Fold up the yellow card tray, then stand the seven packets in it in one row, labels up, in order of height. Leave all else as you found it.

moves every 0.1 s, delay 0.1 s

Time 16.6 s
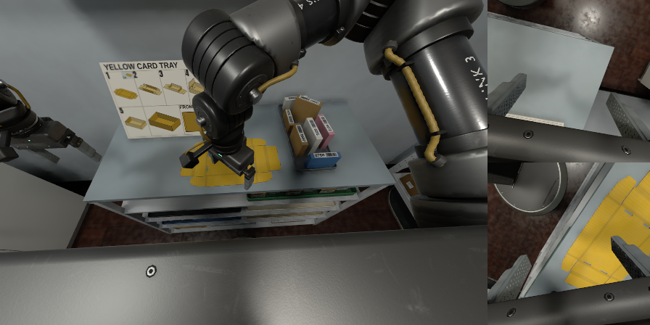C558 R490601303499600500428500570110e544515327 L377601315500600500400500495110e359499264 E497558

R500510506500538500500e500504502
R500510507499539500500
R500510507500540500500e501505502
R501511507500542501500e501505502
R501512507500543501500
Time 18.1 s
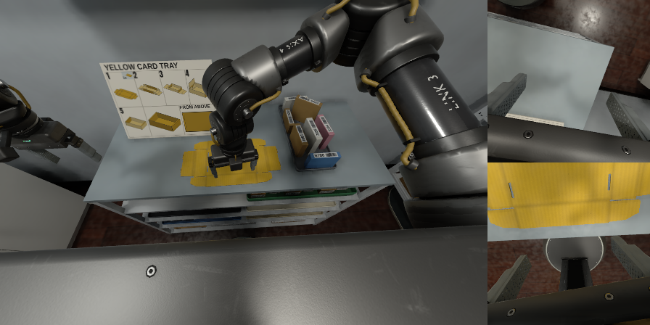C558 R491620315498600502600502508110e545526331 L377602315500600500400500495110e359499264 E497558

R503512507501540501500
R503511507501539501500e500505501
R504511507500537501500e500505501
R504510507500535501500
R504509506500534501500e500505501
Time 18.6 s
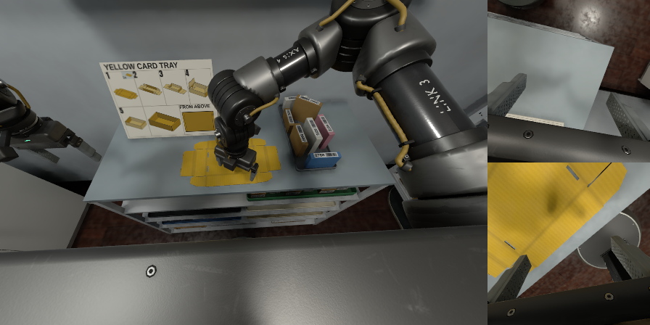C558 R493625319498600504582504443110e546529332 L377601315500600500400500495110e359499265 E497558

R504509505501532501500
R503508505501529501500e500503501
R503508505501527501500
R503507504501524501500e500503501
R503507504500522501500
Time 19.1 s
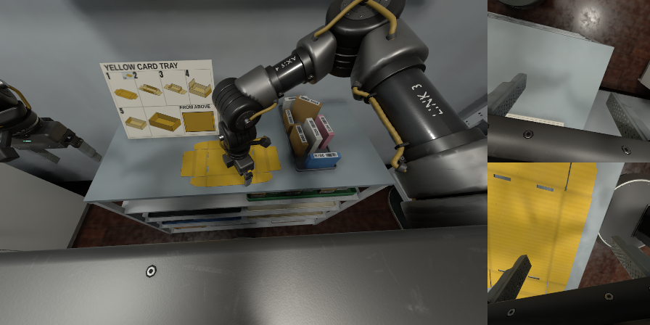C558 R494630321499600506542506410110e546532333 L377602315500600500400500495110e359499265 E497558

R502506503500519501500e500502500
R502505503500516501500
R502504502501513501500
R502503502501511501500e500501500
R502502501500508500500
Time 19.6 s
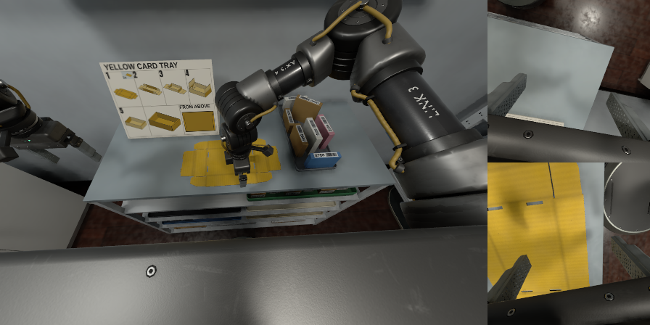C558 R495632323499600507515507401110e547533333 L377601315500600500400500495110e359499264 E497558

R501501501500505500500
R500501500500503500500
hold
hold
hold
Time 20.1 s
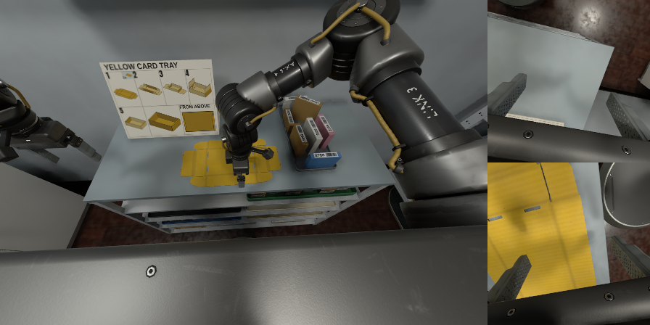C558 R496633323500600507507507400110e546533333 L377601315500600500400500495110e359499264 E497558

L500500499
L498500498501499500500
L495500497501499499500
L492501496502498498500e493503489
L490502495502497497500
L489502494503496497500
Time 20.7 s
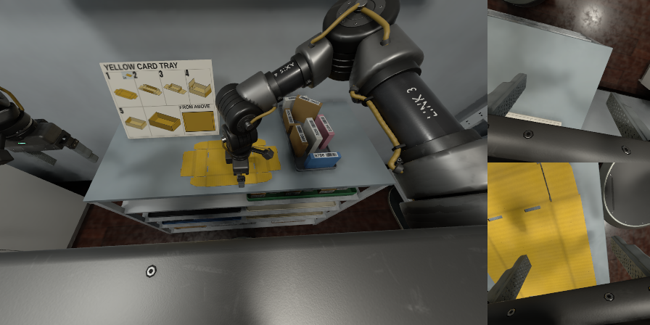C558 R496633323500600507507507400110e546534333 L375602313502600502400502493110e357500262 E497558

L488503492504496496500e487511477
L487505491504496495500
L488508490504496494500
L490512490505496493500e484522473
L493515491505497492500
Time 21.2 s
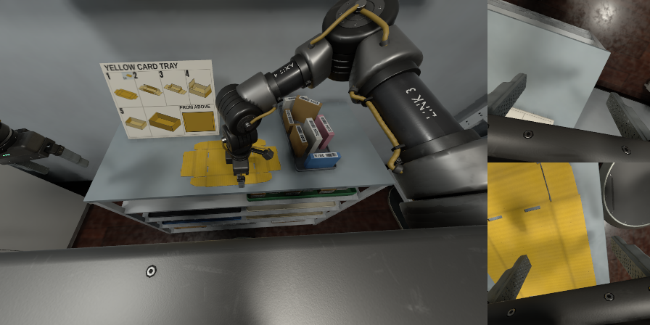C558 R496634323500600507507507400110e546534333 L368606309512599510402513486110e348509247 E497558

L497518492505498491500
L502522494505498490500
L508525497506499489500e485543478
L515527500506501488500e486549482
L522528504507503488500e489551488
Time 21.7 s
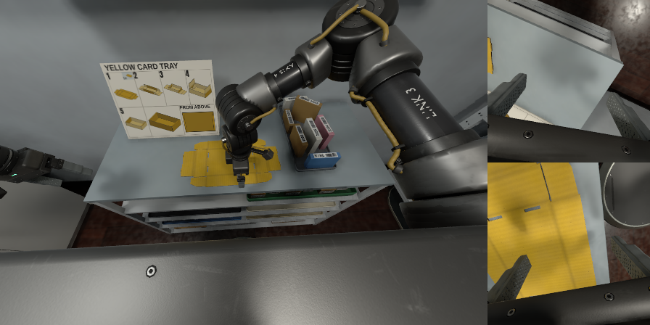C558 R496634323500600507507507400110e546534333 L370616306527594519406530485110e342523237 E497558

L530529509507505488500e491552496
L539528514507507487500
L546526518507509488500
L552523521507511488500e500553520
L559519524508513489500
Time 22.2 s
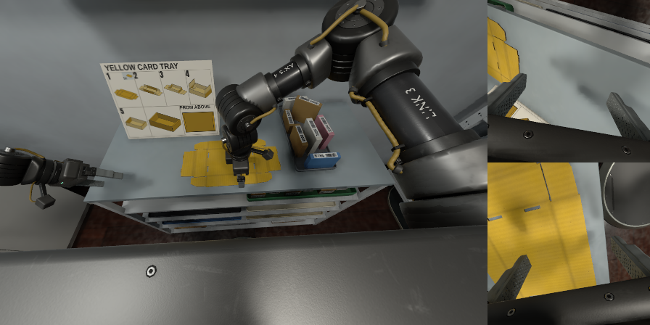C558 R496634323500600507507507400110e546534333 L388630312549583525414551501110e338550237 E497558

L566514527509517490500e508545539
L570510526509518492500e512537546
L568503525510519494500e515527550
L570500522510521495500e518521553
L568497519510522497500e521513557
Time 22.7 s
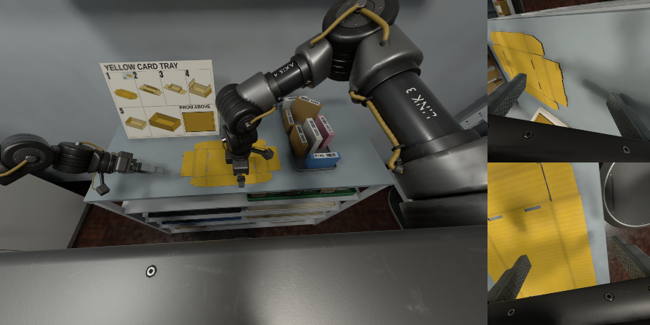C558 R496633323500600507507507400110e546533333 L421635325568571519428560534110e343571256 E497558

L564494517511522500500e524504558
L559492514511522502500e527495557
L553492511511522504500e529488555
L547492508511522506500e530481553
L541493506511521507500e531475549
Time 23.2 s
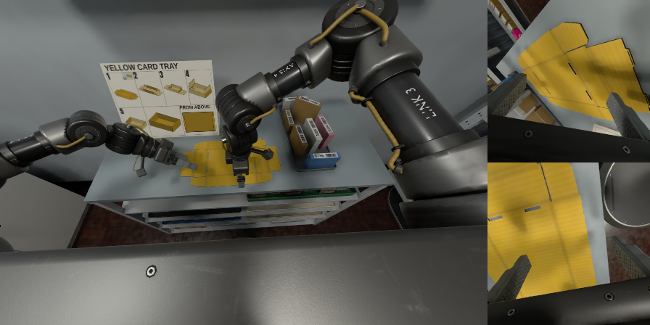C558 R496634323500600507507507400110e546534333 L453632333570571502450547572110e359570290 E497558

L534492506511520508500e531470544
L527493507512519510500e532466539
L519495506511518511500e531465533
L513495507511516511500e530463529
L509496507510514511500e529464523
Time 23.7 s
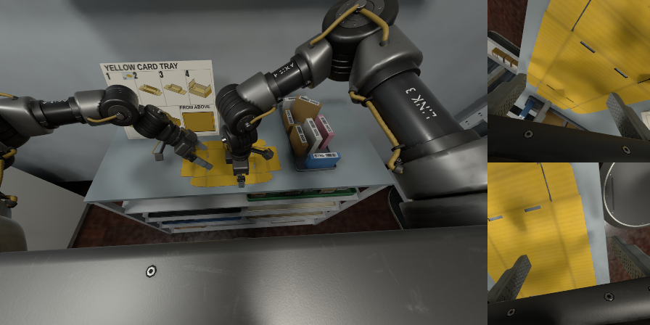C558 R496634323500600507507507400110e546534333 L466630336557582496471524593110e374554309 E497558

L505495508509513511500e526465519
L501496508508511511500e525468515
L499495509508510510500e523470511
L498494509507508509500e520472509
L497496507506507507500e517478506
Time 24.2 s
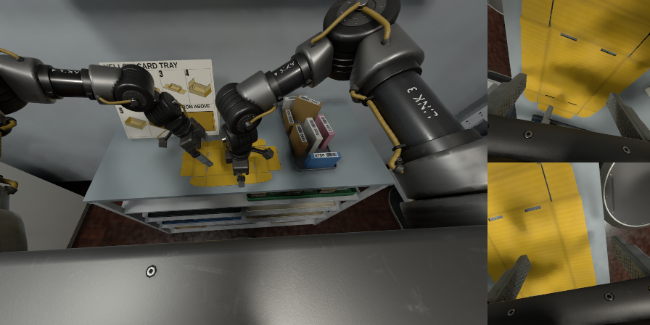C558 R496633323500600507507507400110e546533333 L467627340541591499487506599110e387537317 E497558

L496496507505505506500
L496498505503504505500e510487502
L498497504502503503500
L499498502501501502500
hold
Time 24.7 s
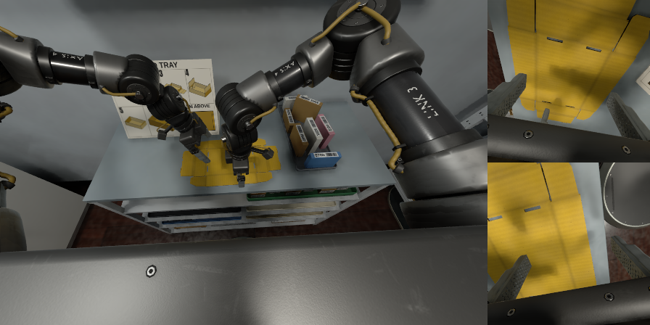C558 R496633323500600507507507400110e546533333 L465625343534594502493500600110e391531318 E497558

hold
R500506500500500500460 L504509499500500500460
R500512501 L508518499500500500460
R500515501 L509524500500500500460
R500515501 L509523501500500500460e510515508
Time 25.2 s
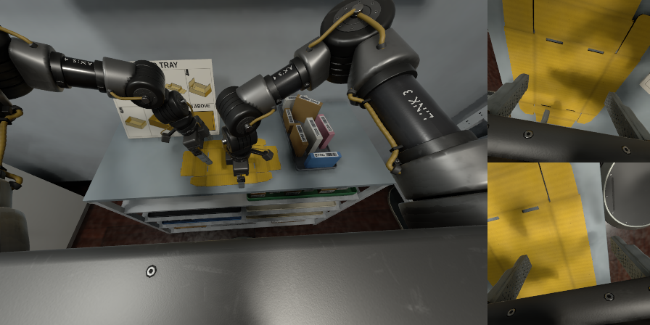C558 R496636324500600507507507400102e546535333 L467629343534594502493500600097e393534319 E497558

R500515500 L508523500500500500460
R500514500 L509523500500500500464
R501515499500499500500 L509523500
R500514500 L509521500
R500509500 L506516500
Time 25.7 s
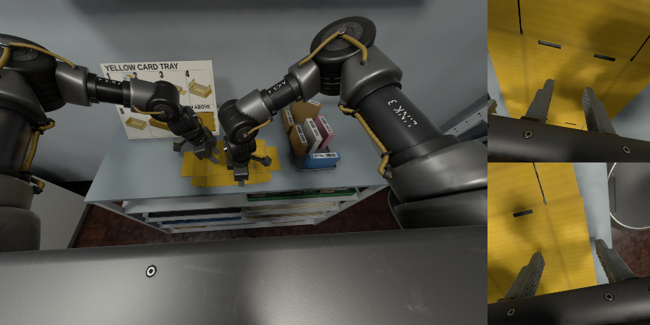C558 R496645323500600507508507401070e545543334 L472643343534594502493501600040e399545323 E497558

L503510499
L502506499
R500500499 L502505500
L502505500
L501505500
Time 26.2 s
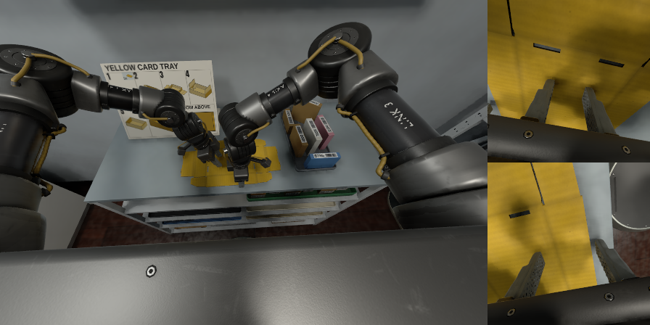C558 R496646324500600507507507401070e545544334 L473647343534594502493500600040e401548324 E497558

L501505500
Le502501501
hold
hold
hold
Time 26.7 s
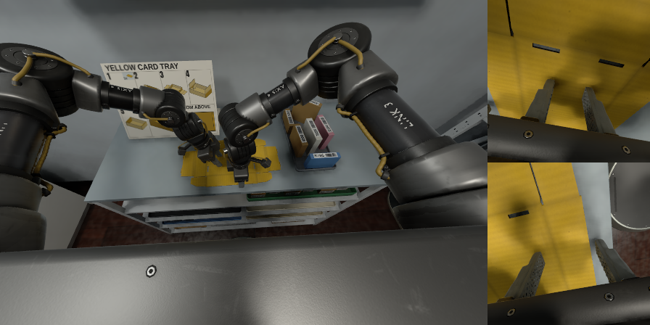C558 R496646324500600507508507401070e545544335 L474647343534594502493500600040e401547324 E497558

hold
hold
hold
R500500502
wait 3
R501503501
R501505501
R501507501
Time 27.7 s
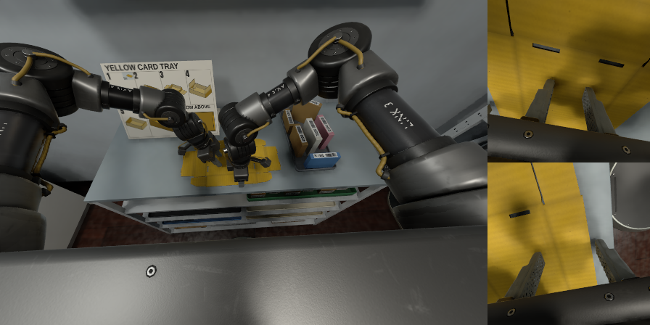C558 R496646324500600507508507401070e545544335 L473647343534594502493500600040e401547324 E497558

R500506501
R500504502
R499503503
R499503505
R499502506
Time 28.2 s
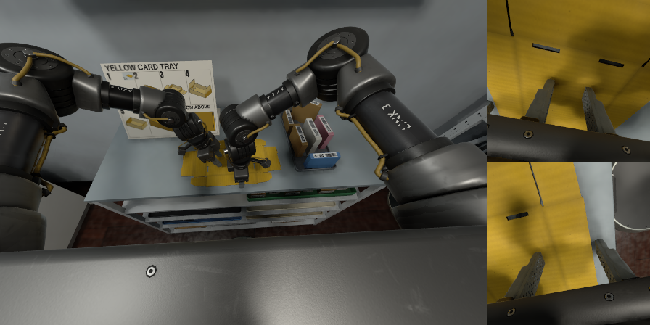C558 R496648324500600506508506400071e545546335 L473647344534594502493500600040e401548325 E497558

R500501506
R500500505
R500499503
R500498502
R500497502
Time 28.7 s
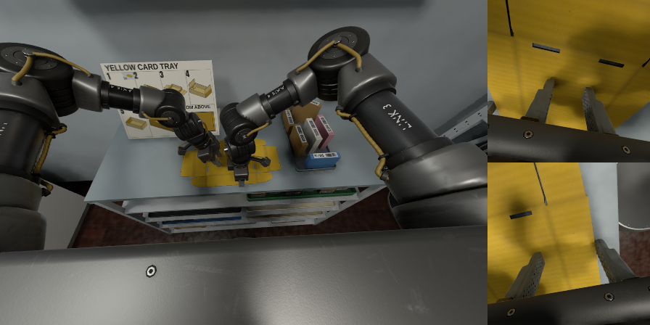C558 R496648325500600506508506400070e545546335 L473647343534594502493500600040e401547324 E497558

R500497502
R500497502
R500496501
R500495501
R500495502e499493499
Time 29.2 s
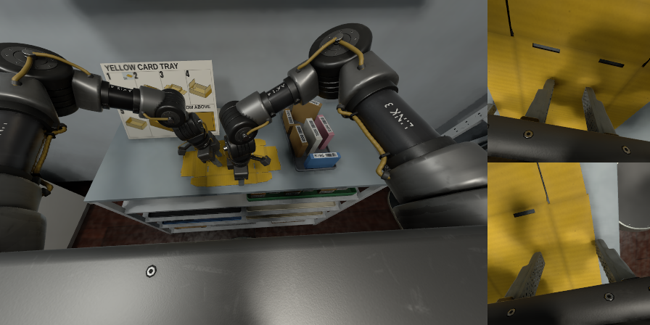C558 R495646326500600507507507401070e545544335 L474647343534594502493500600040e401547324 E497558

R500496502
R500496502
R500496502
R500496503
R500496503
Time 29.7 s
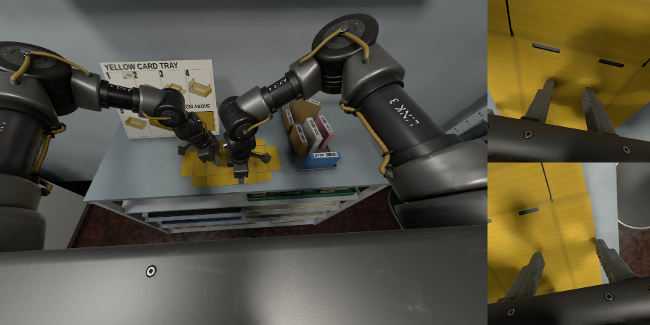C558 R495643326500600507508507401070e545541334 L474646343534594502493500600040e401547324 E497558

R500496503
R500496504
R500496504
R500496504
R500497504
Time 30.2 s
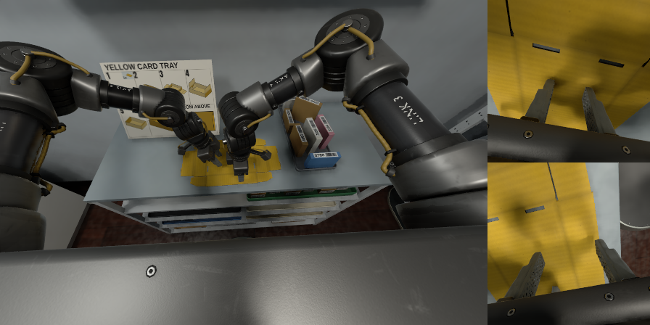C558 R495641328500600507507507401070e546539334 L474646343534594502493500600040e401547324 E497558

R500497504
R500497503
R500498502
hold
hold
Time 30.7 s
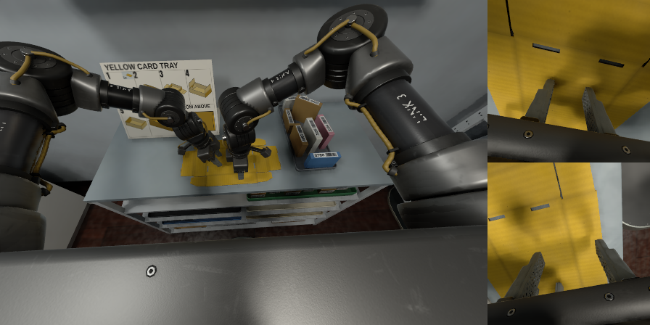C558 R495639329500600507508507401070e546538334 L474646343534594502493500600040e401547324 E497558

R501505498
R501509495
R501511492
R501510492
R501510492
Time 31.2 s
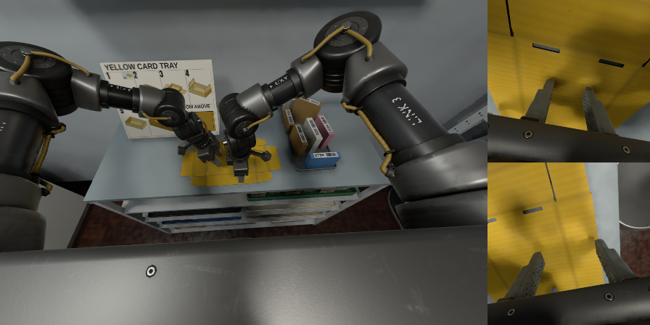C558 R496643326500600507508507401070e546541334 L474646343534594502493500600040e401547324 E497558

R500511493
R500509496
R500506499
R501505500
R500505500
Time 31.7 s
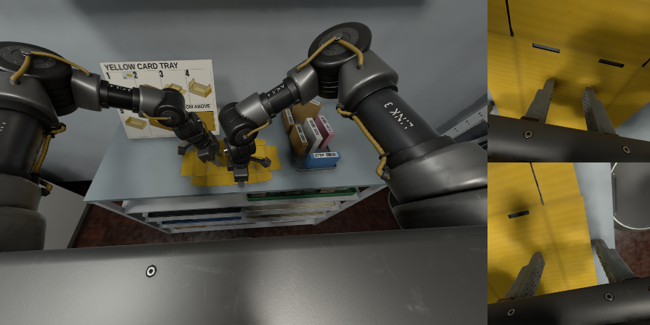C558 R495646324500600507507507401070e545544335 L474646343534594502493500600040e401547324 E497558

R500505501
R500505501
hold
hold
R500505503
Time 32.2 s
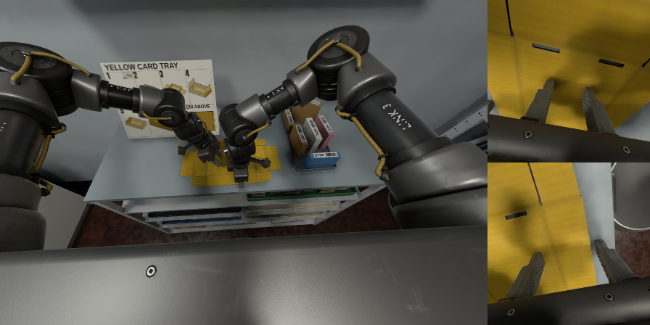C558 R495647324500600506508506400070e545545335 L473646343534594502493500600040e401547325 E497558

hold
R500505505
hold
R500505506
R500504507
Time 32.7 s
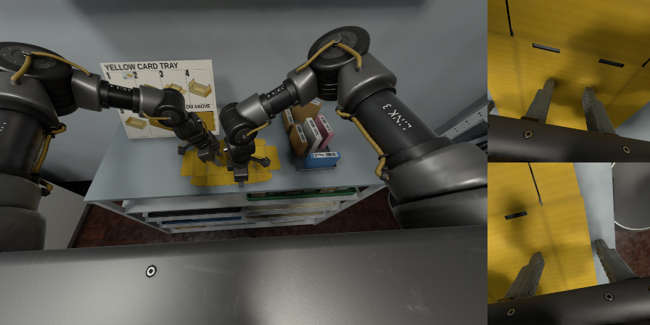C558 R495647324500600505508505400071e545546335 L473646344534594503493500600040e401547325 E497558

hold
R500504507
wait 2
R500503507
R500502507
hold
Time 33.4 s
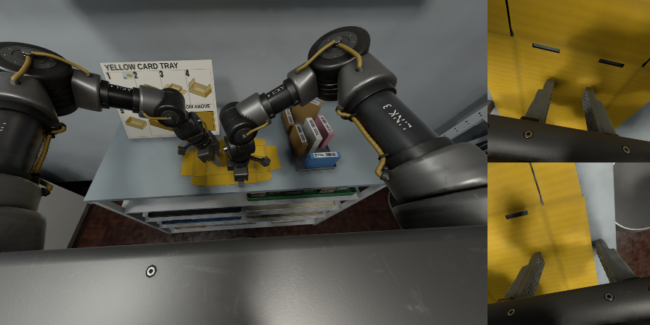C558 R495647325500600504508504400071e545546335 L473646344534594503493500600040e401547325 E497558

R500501505
hold
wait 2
R500501503
R501500504
hold
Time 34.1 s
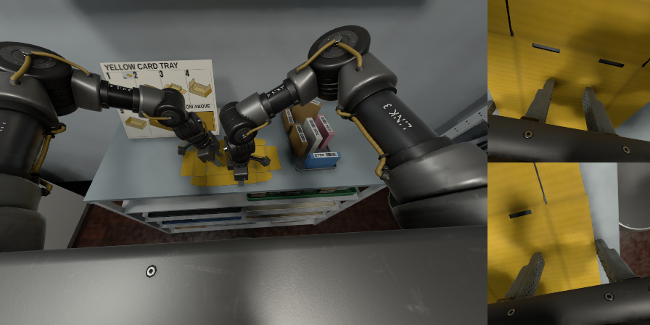C558 R495647325500600506508506400070e545545335 L474646343534594502493500600040e401547325 E497558

R500499503
R500498502 L501505499500500500500
Re497495499
R500498502
R500497502
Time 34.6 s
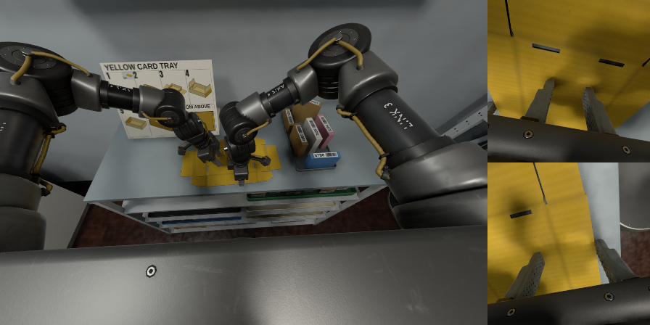C558 R495647326500600507508507401070e545544335 L474647343534594503493500600040e401547324 E497558

R500497502
R500497502
R500497501
R500497501
R501498501
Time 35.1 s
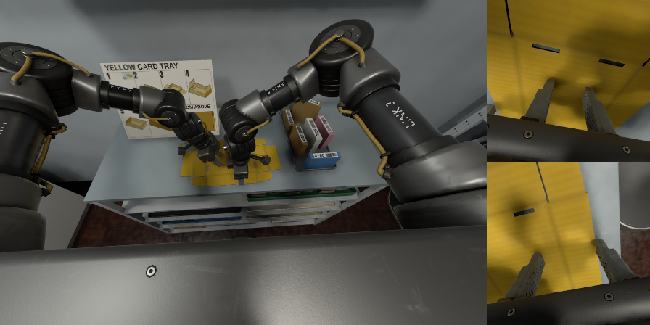C558 R495645326500600507508507401070e545543334 L474647343534594503493500600040e401547324 E497558

R501498501
R501498501
R500497501
R500497501
R500498502
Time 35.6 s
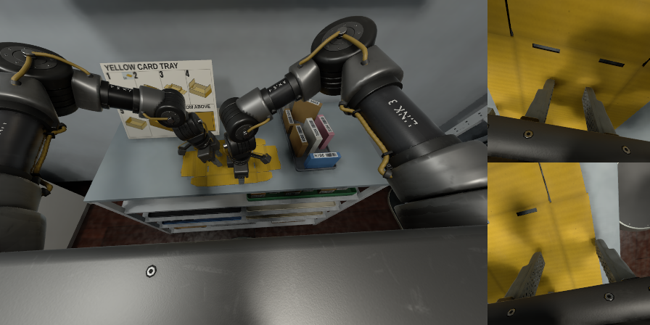C558 R495644326500600507508507401070e545542334 L474647343534594503493500600040e401547324 E497558

R500498502
R500498501
R500498501
R500498501
R500497502
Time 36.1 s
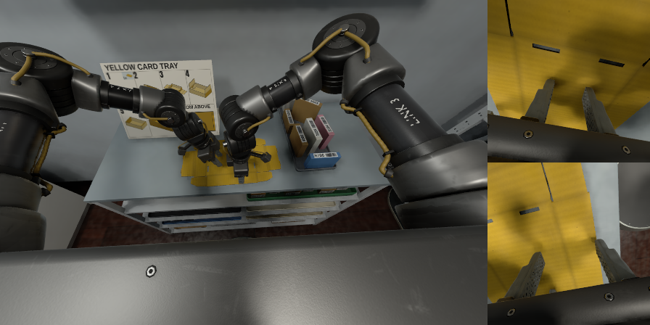C558 R495643327500600507507507401070e546541334 L474647343534594503493500600040e401547324 E497558

R500497502
R500498502
R500498502
hold
hold
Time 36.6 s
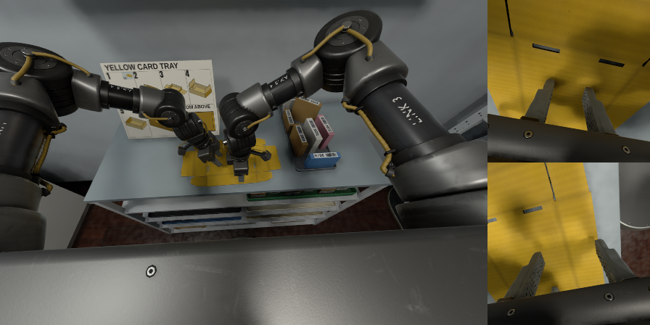C558 R495641327500600507507507401070e546540334 L474647343534594503493500600040e401547324 E497558

R500500501
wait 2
R498504498500500500506 L500506499
R497507496
R496510495499499500500 L500507499
R497509495 L500508499
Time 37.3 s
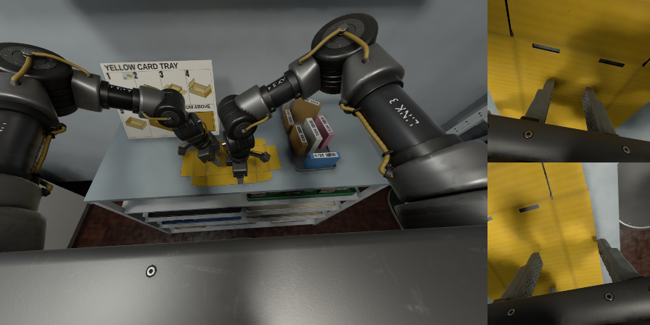C558 R494644326500600507508507401076e544542334 L474647344534594503493500600040e401547324 E497558

R498508497
R499506499 L500509499
R500505501
R500505501
R500505502
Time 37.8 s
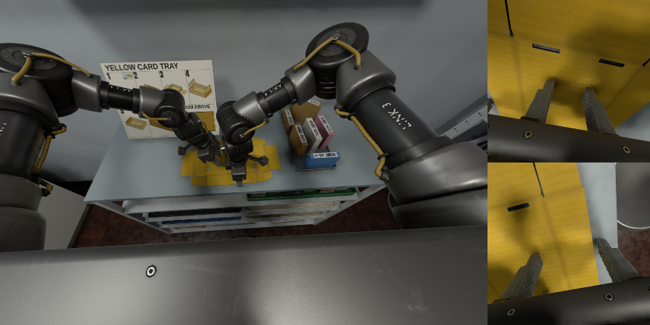C558 R494647325500600506508506401076e543545335 L474647344534594503493500600040e401548325 E497558

R500504501
R501503501
hold
R500501502
R500501504
R500501505
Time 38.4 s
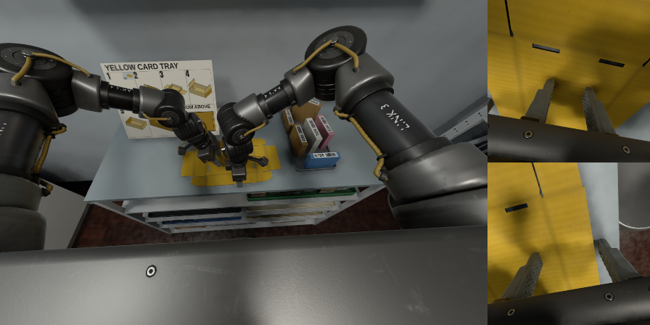C558 R494648325500600506508506401076e543545335 L474647344534594503493500600040e401548325 E497558

R500501506
R500501505
R500501505
hold
hold
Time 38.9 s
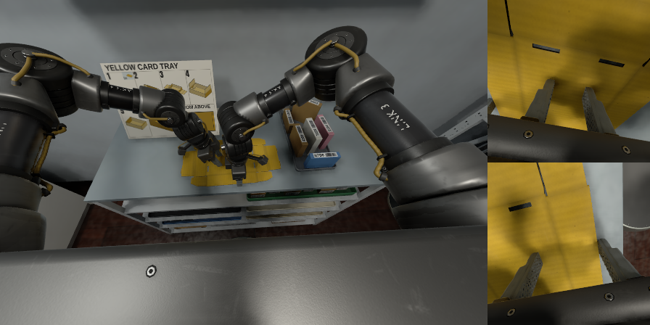C558 R493648327500600505509505401077e544546335 L474647344534594503493500600040e401548325 E497558

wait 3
R500499504
R500498505
R500496505
R500496504
R499496504
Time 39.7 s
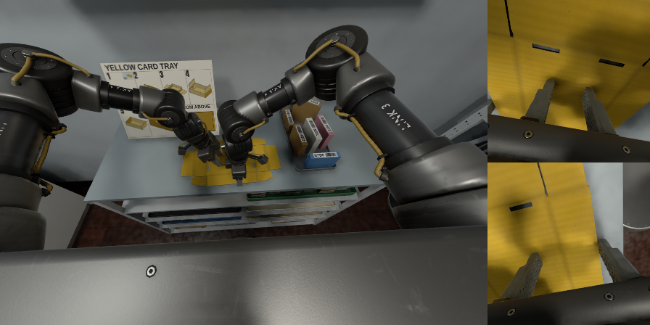C558 R494647327500600506509506401077e544545335 L474647344534594503492500600040e401548325 E497558

R500496504
hold
hold
hold
R499497505
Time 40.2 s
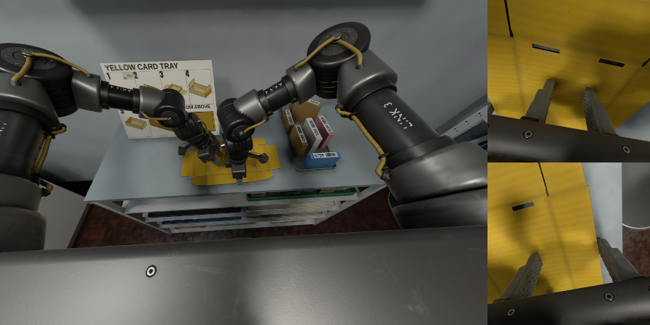C558 R494646327500600506509506401077e544544335 L474647344534594503492500600040e401548325 E497558

R499496505
R499494506
R499494506
R499495503
R500496503
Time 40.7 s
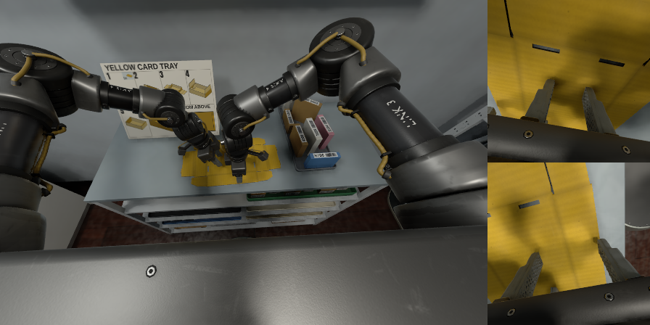C558 R493643328500600506508506401076e545542335 L474647344534594503492500600040e401548324 E497558

R500496503
R500496504
R499496504
R499496504
R500496504e499493499
